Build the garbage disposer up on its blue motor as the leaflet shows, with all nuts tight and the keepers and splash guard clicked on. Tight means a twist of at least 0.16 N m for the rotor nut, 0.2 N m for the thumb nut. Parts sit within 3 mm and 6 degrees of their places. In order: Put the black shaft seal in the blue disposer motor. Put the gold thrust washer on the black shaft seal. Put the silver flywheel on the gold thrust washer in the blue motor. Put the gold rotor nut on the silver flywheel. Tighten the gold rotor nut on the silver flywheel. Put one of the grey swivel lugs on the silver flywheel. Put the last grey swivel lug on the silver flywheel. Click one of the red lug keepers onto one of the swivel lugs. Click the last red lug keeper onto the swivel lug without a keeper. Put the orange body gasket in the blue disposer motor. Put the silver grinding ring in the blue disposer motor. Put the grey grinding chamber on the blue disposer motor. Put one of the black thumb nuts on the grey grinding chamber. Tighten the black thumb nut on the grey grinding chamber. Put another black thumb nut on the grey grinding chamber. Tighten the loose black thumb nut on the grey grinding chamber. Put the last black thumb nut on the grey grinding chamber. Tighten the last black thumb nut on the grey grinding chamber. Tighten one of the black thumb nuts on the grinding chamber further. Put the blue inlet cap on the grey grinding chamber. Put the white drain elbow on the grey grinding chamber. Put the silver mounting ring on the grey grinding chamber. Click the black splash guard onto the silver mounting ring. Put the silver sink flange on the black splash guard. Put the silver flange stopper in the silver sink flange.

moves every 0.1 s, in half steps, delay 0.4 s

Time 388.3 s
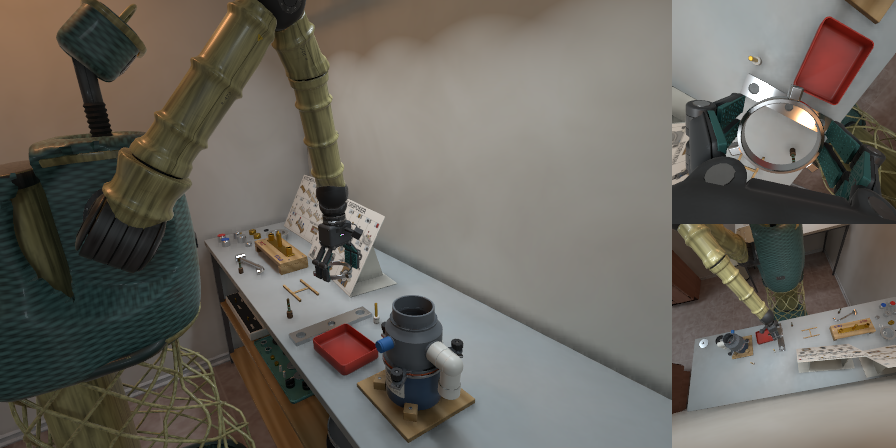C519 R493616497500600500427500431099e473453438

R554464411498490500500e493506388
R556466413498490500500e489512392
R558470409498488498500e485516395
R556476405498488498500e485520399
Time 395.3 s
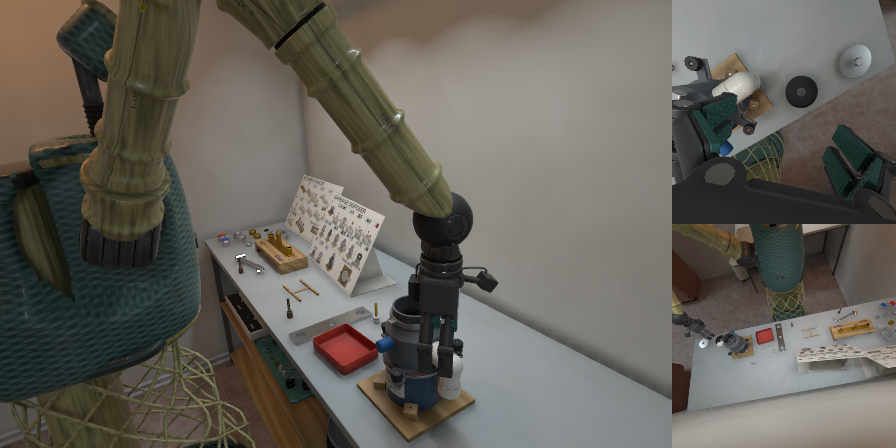C519 R534606382499600501470500405112e460456369

R496604502500486498500e568562505
R498602502500488498500e566564507
R500586504e557556509
R500564504
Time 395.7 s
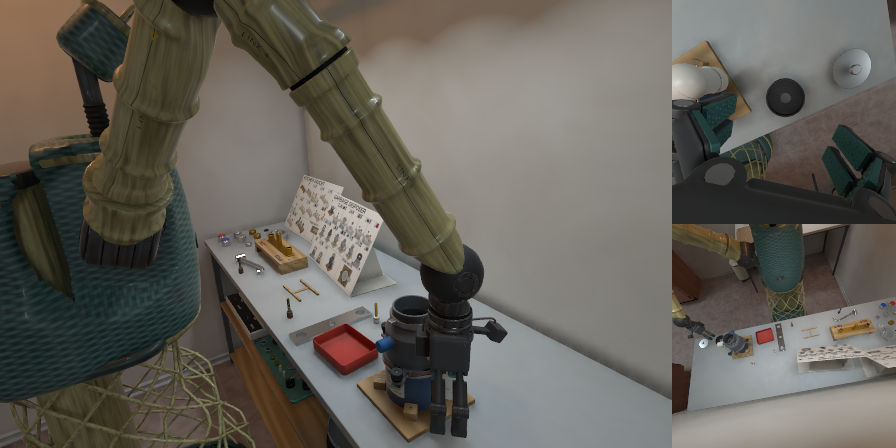C519 R534625375499600500481500402112e472468365

R498544502
R498528502
R498514500
hold
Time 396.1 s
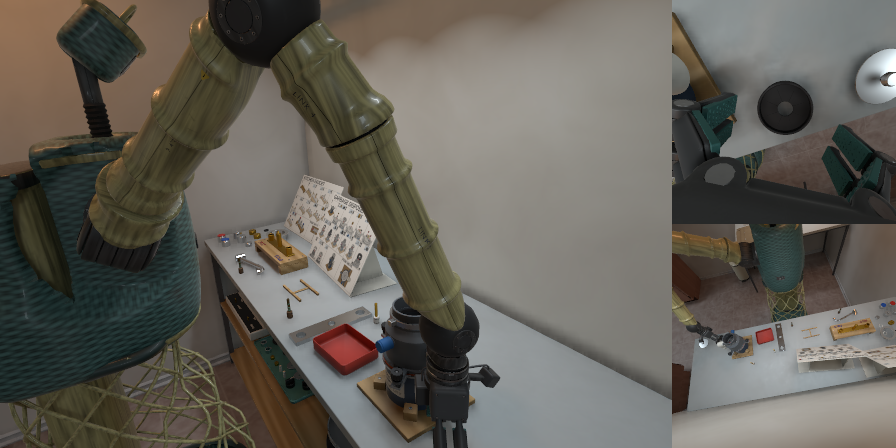C519 R534646375499600500487500401112e485480366

hold
hold
hold
R500522500
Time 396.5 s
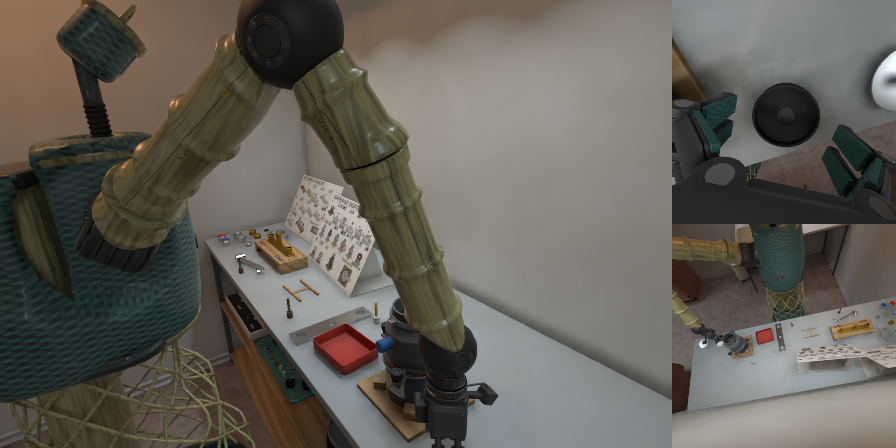C519 R534651375500600500487500401112e487483367

R498546498
R498550496
R500538498500498500500
R496522498
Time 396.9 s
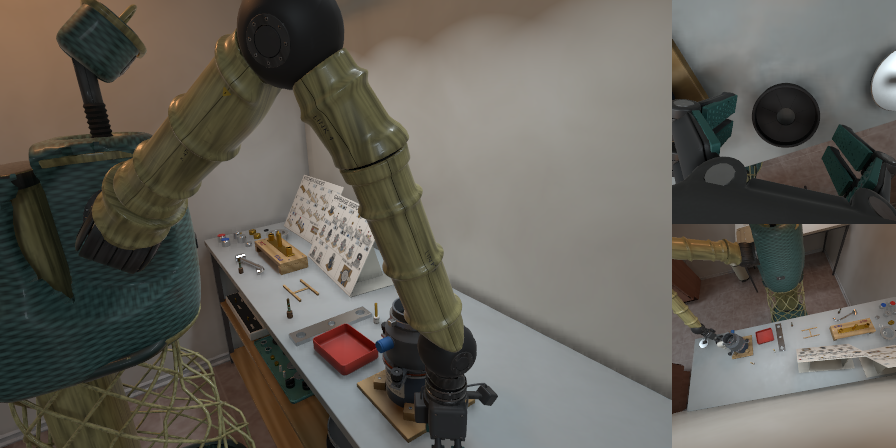C519 R534651375500600500487500401112e488484367

R496512498
R498506500
hold
hold
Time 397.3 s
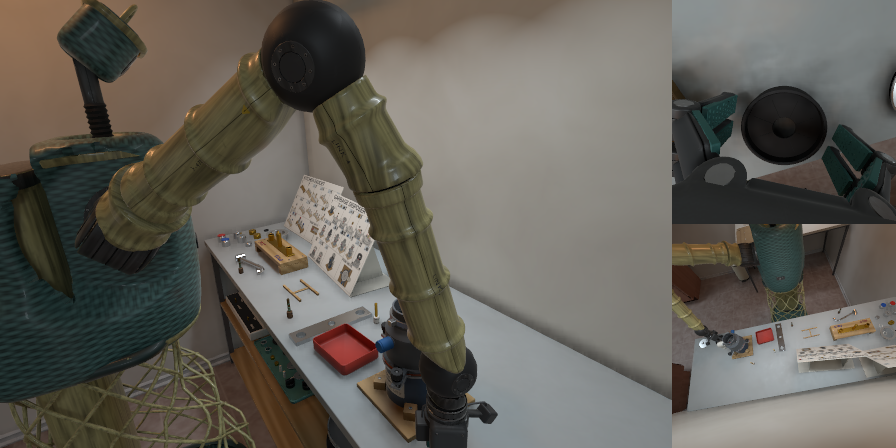C519 R534661374500600500488500401112e493491368

R500498500500500500473
hold
hold
hold
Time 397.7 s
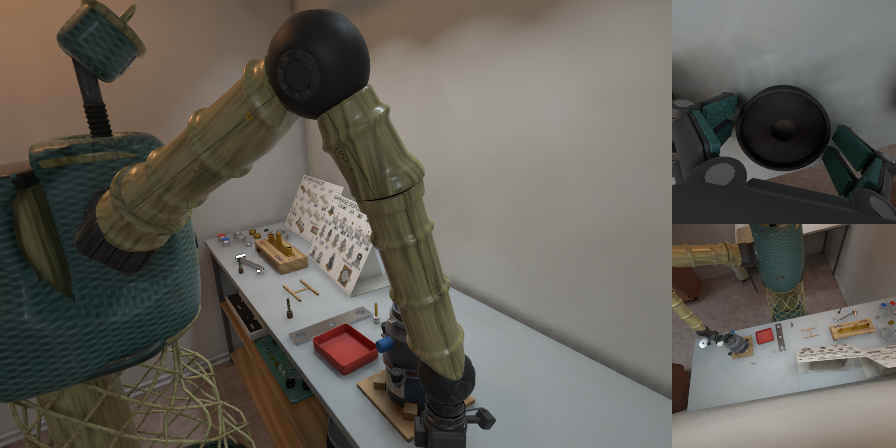C519 R534663374500600500488500401112e494492368

R498496502
R498480500
R500460500
R500452502
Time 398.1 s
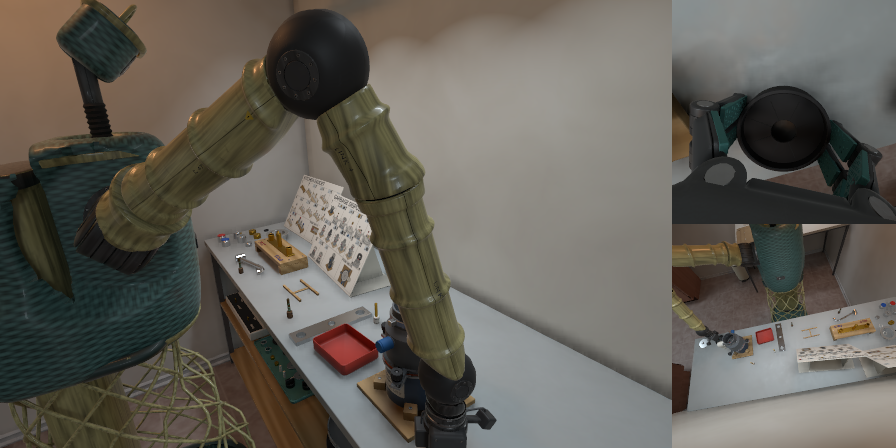C519 R534663374500600500488500401096e494492368

R498456502e474470491
R498474502e484482493
Re494494496
R500500500
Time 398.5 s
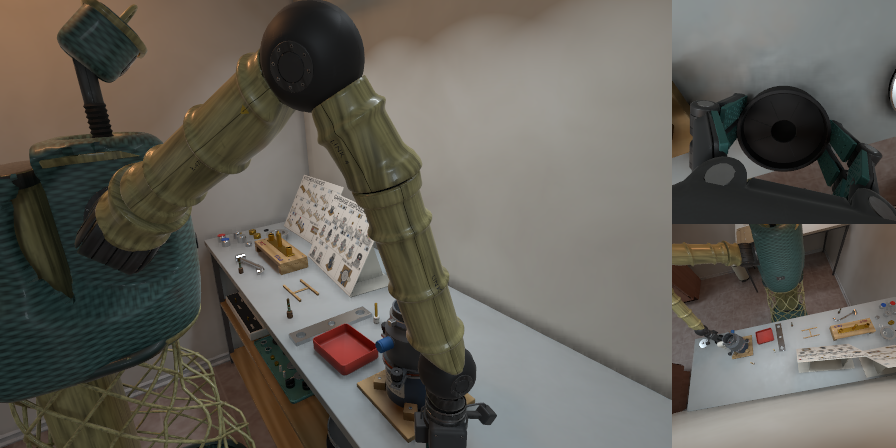C519 R534657374500600500488500401096e490486367

hold
R500494500
R500480502
R500460502
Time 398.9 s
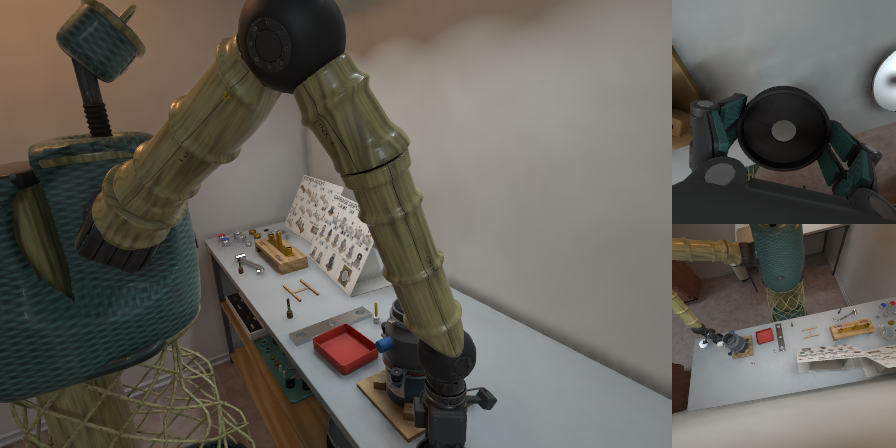C519 R534653374500600500488500401096e488484366

R500432506
R499410512
R495398526e442434505
R494400540e443434513
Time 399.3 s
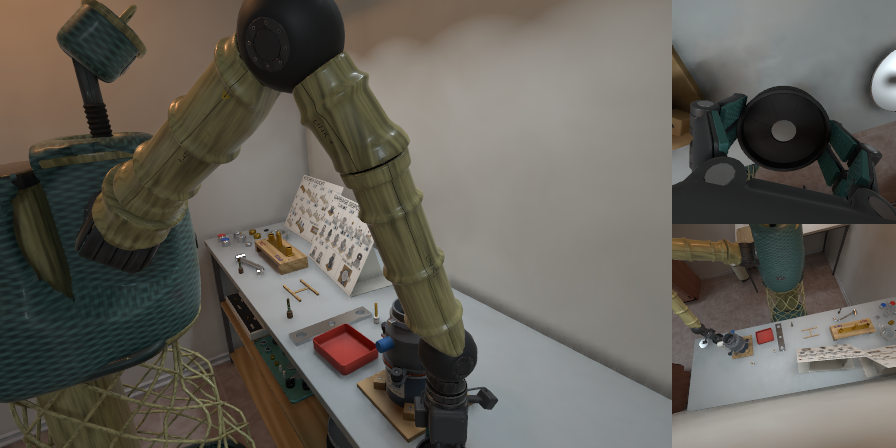C519 R534651374500600500488500401096e487483366

R494400550e445436523
R497402556e447440525
R497404560e449446524
R497408562e451450526
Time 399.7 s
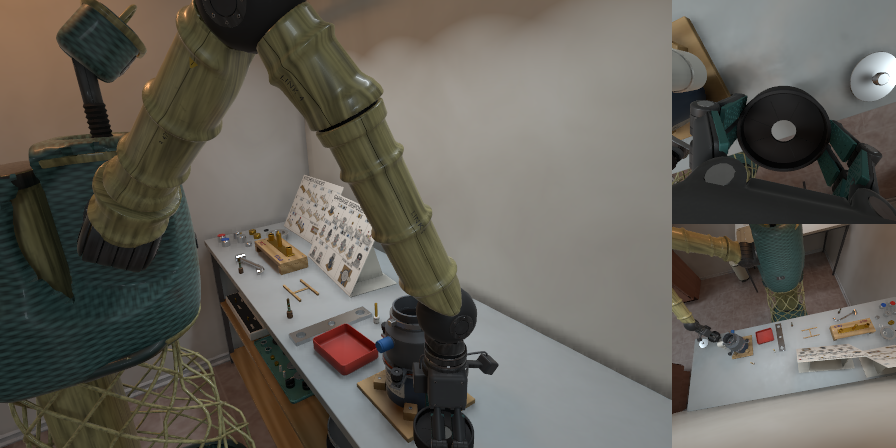C519 R534631378500600500488500401096e473467367

R497412568e453456530
R498420576e460460534
R496432588e472466541
R497446598e484472549
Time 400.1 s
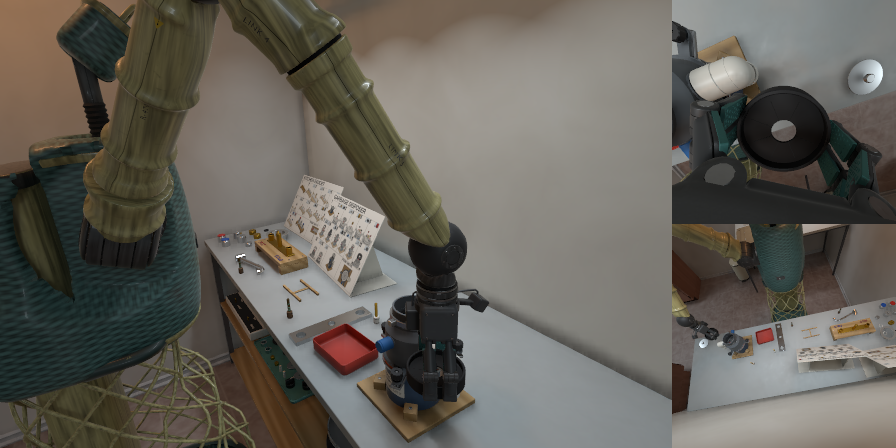C519 R533610390500600500488500401096e461454373

R495474606e505482558
R495500606e521492563
R496522584e531502555
R497536558e534512538
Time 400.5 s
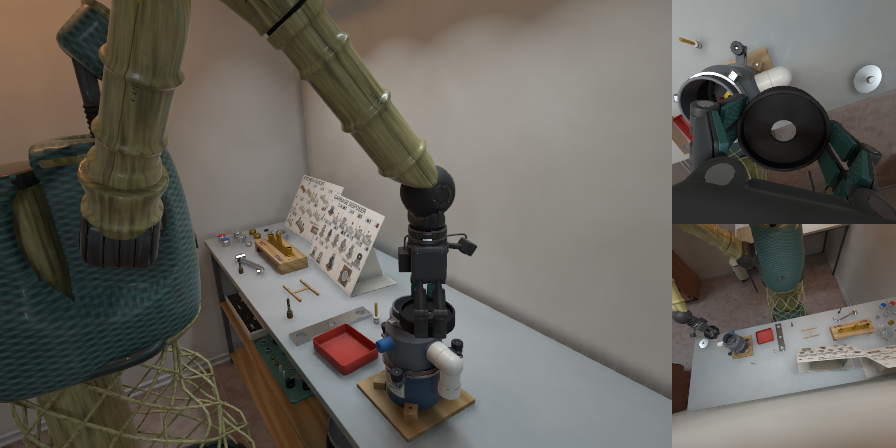C519 R532593407500600499488499401096e455446383

R497536530e531514521
R498528510e522512509
R498516502e512506501
Re504502500
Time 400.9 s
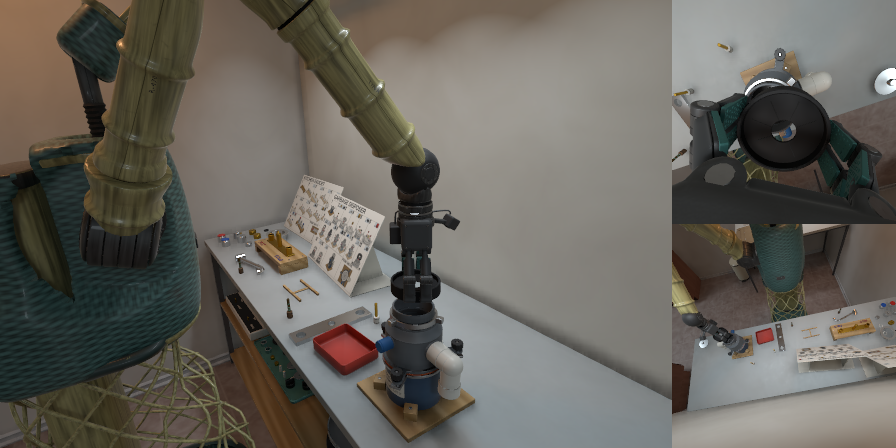C519 R531594427500600499488499401096e461446396

hold
hold
hold
R502514500
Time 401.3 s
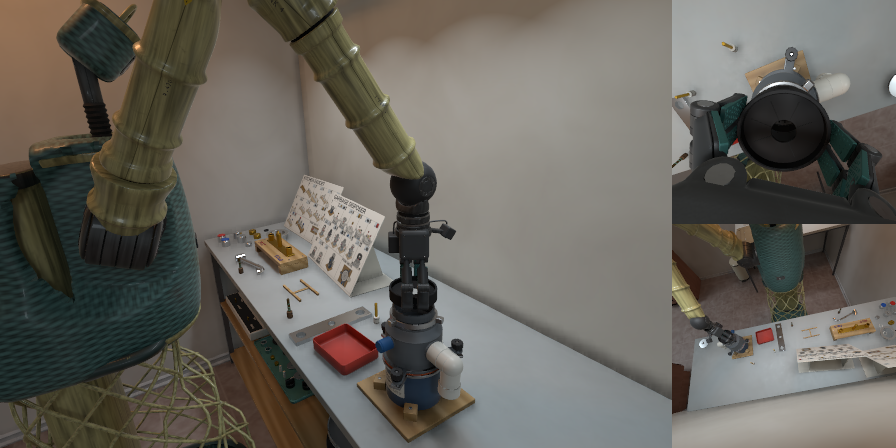C519 R531599429500600500488500401096e464447397

R504528500
R502532500
R500526502
R498522502
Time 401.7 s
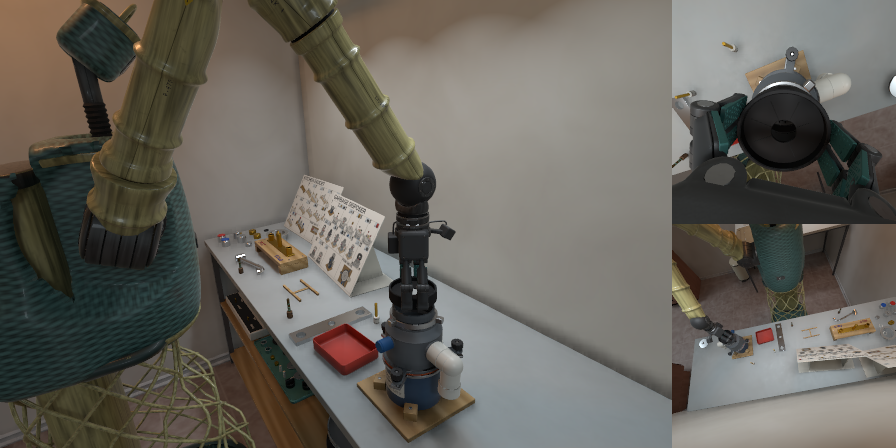C519 R531600429500600500488500401096e464447398

R500524502
R500516502
hold
hold
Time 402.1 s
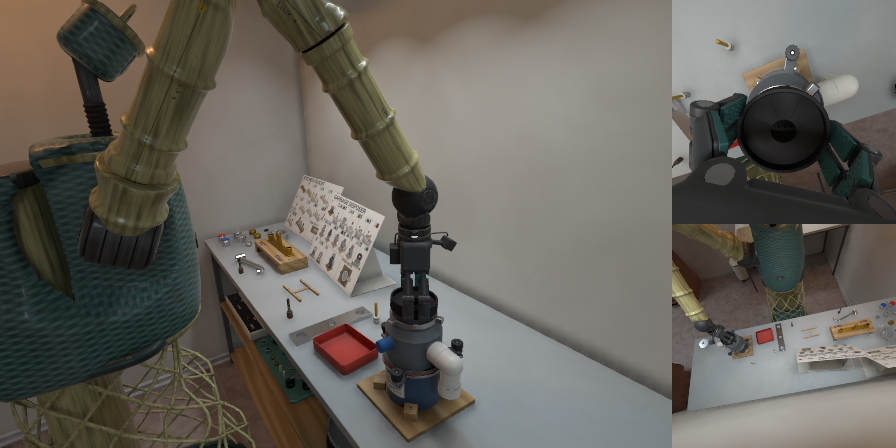C519 R531607429500600500488500401096e469450400

hold
R500500502
R500494502
R500492502
hold
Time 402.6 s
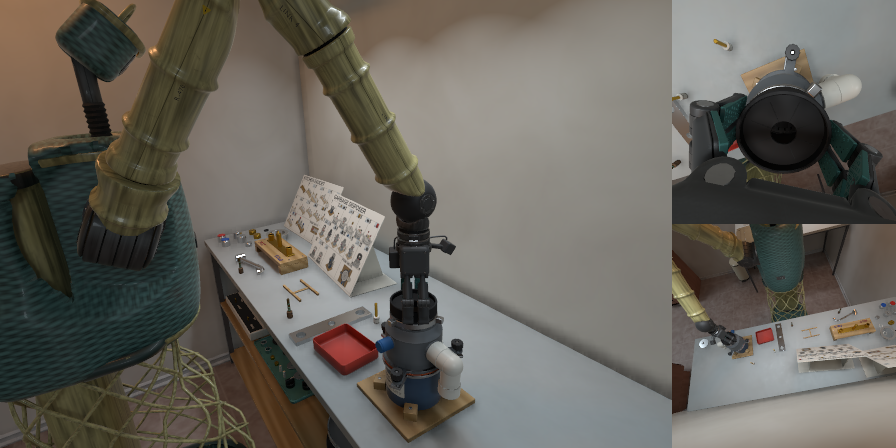C519 R531608429500600500488500401096e470451401

hold
R500492502500500500516
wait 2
R498498502
hold
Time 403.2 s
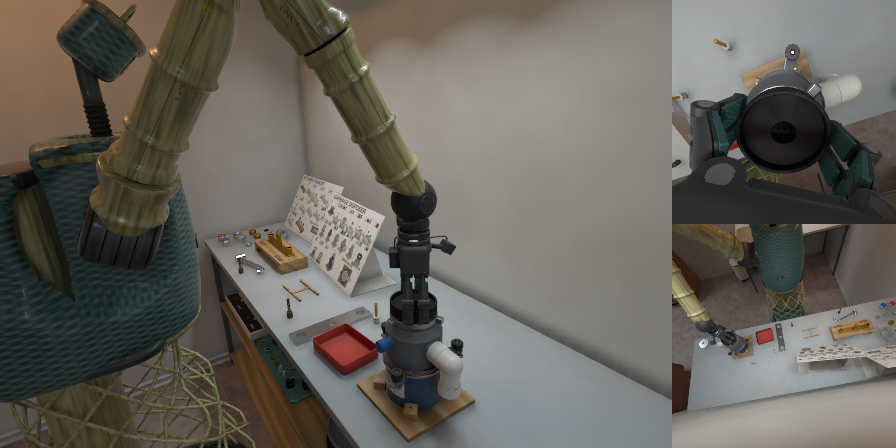C519 R531607429500600500488499401096e469451401

hold
hold
hold
R500476502
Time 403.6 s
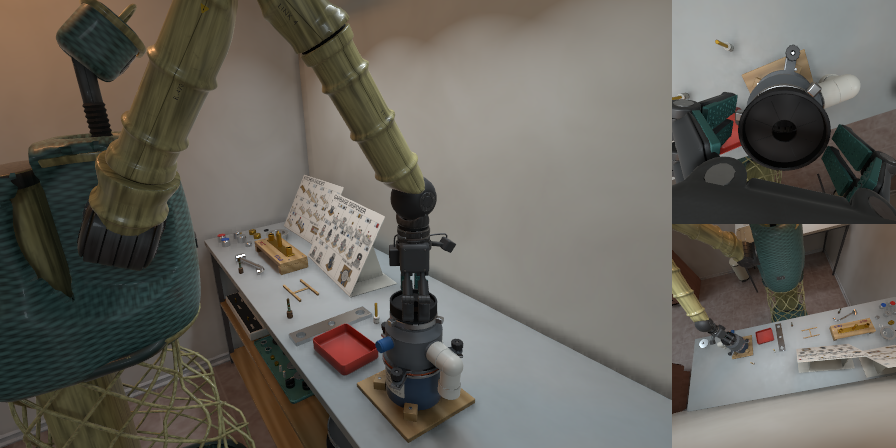C519 R531607430500600500488500401112e469450401

R500454502e467482482
R498444500e463480478
R498450500e467482484
R502464502
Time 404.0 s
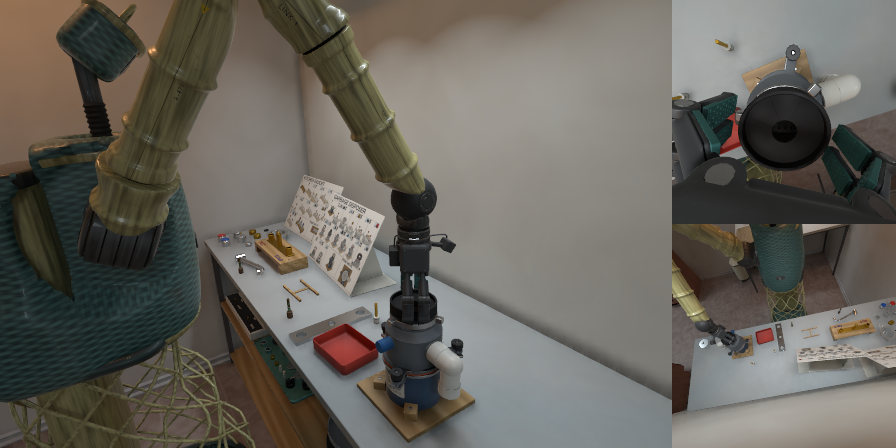C519 R531606429500600500488500401112e468449400

R502478502500500500500
R500490500
hold
hold
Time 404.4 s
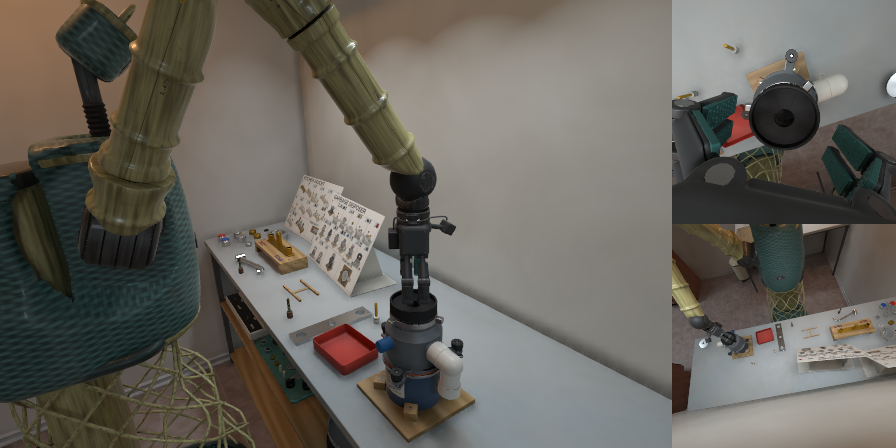C519 R531596430500600500488500401112e462446397

hold
hold
B500500505
B500500513
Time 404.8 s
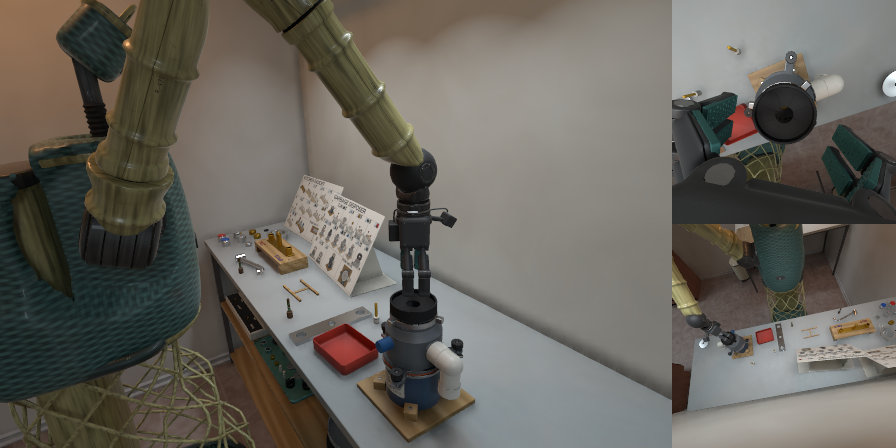C519 R531593430500600500488500401112e460445396

B500500523
R500498504 B500500533
R500498504 B500500541
R500498504 B500500549
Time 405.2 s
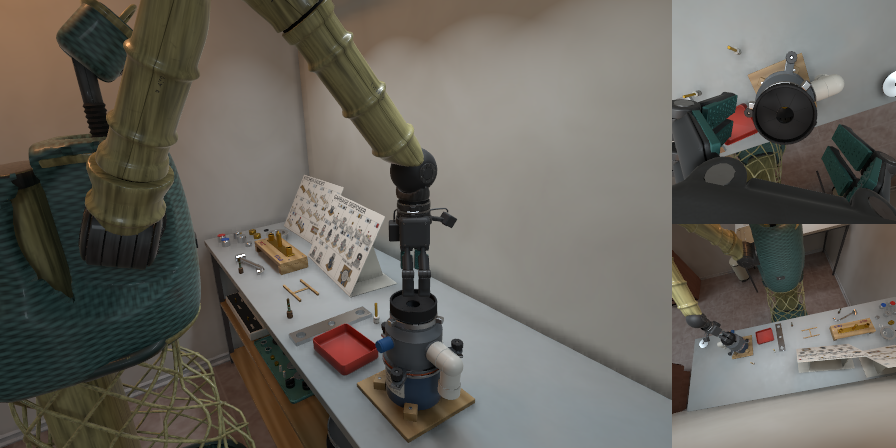C519 R532593431500600500489500401112e461445398

B500500557
R498500504 B500500563
B500500569
B500500574
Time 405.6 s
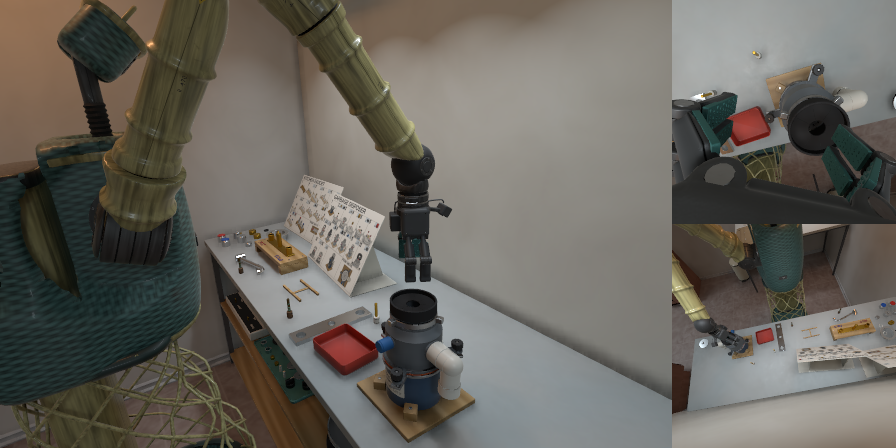C519 R534593451500600500500500400112e468445412

B500500577
R500500502 B500500579
B500500581
B500500580
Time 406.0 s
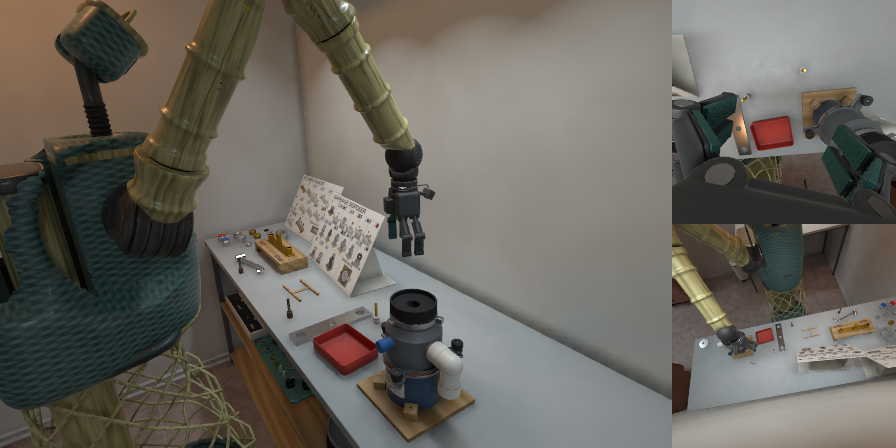C519 R533593487500600500519500402112e476445437

R498498500 B500500579
B500500576
B500500573
B500500569
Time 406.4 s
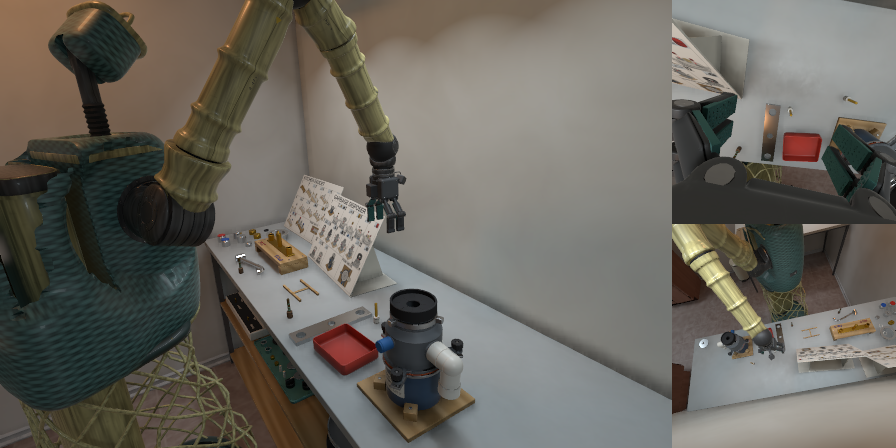C519 R523593530500600500543500409112e479445467

B500500562
B500500555
R500498496 B500500548
B500500539
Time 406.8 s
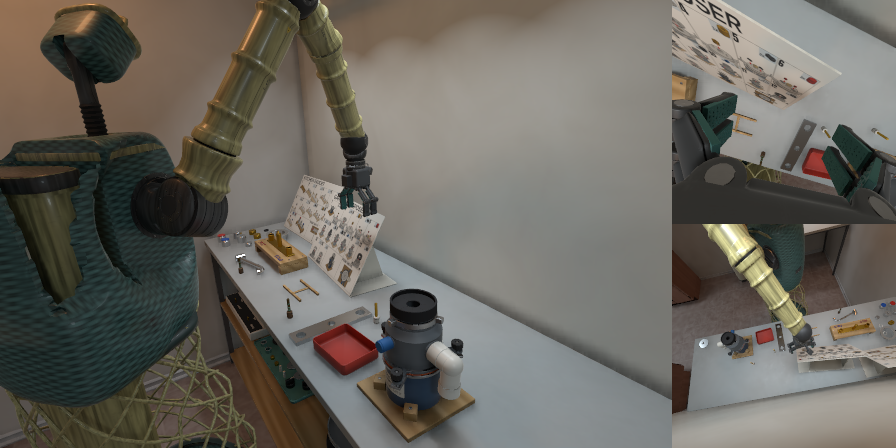C519 R503593567500600500562500422112e476445495

B500500531
B500500522
R502500498 B500500512
hold
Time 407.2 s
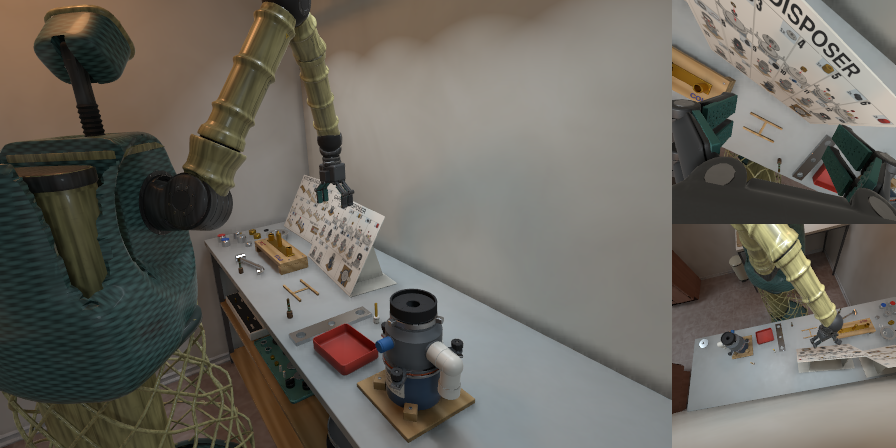C519 R485593589500600500574500433112e470445513

hold
hold
hold
R485508521500500500460
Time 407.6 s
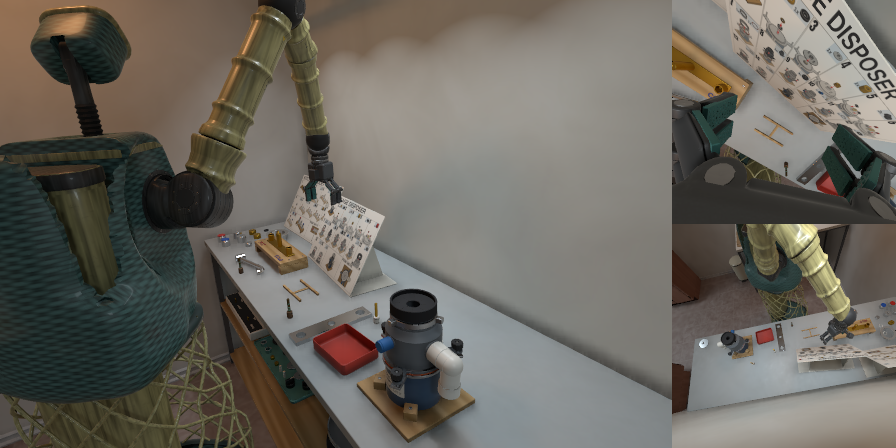C519 R478593596500600500578500437112e467445518

R472520543500500500460
R459528568500500500460
R452532582500500500460
R450534586500500500469
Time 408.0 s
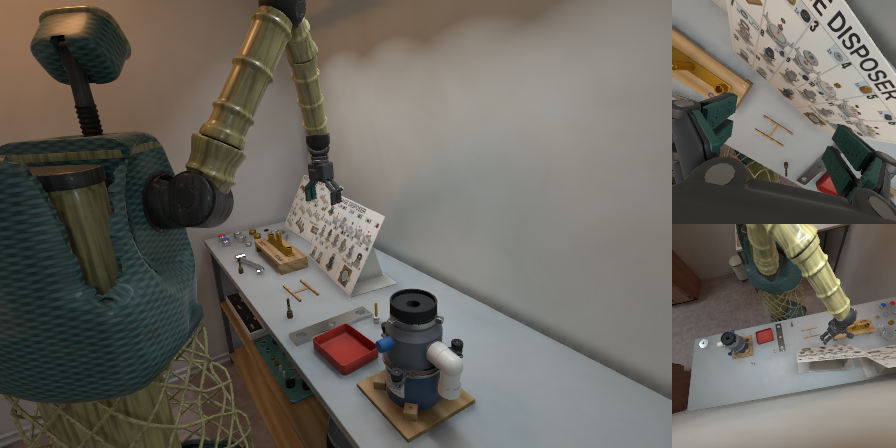C519 R478593597500600500577500437112e467445519

R450536586e478538581
R452536586
R450538586
R448536587
